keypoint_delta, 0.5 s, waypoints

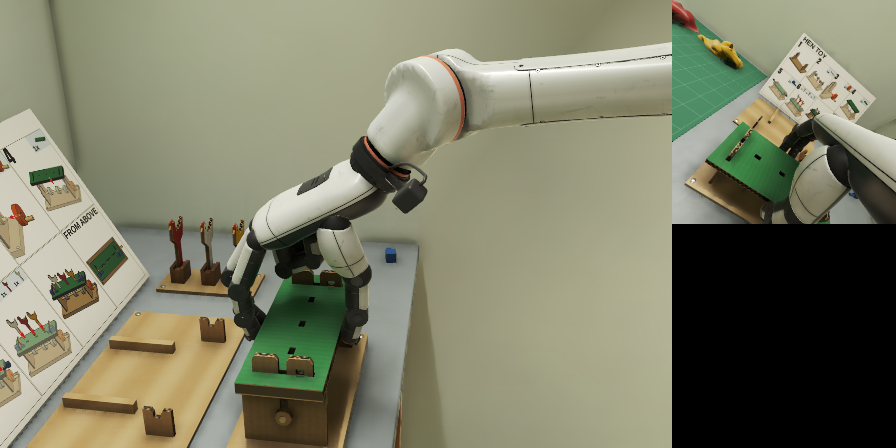R -44 431 694, -1 100 3, -99 -2 16, 86, tips 22 12 177, 34 119 178, 9 119 178, -14 61 79, -31 59 72. Base. Camera 534, 0 41 91, 100 1 0

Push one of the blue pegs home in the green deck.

R500501500523501496479500503t500490500i500512500m500512500r500496507l501497506 B500500500
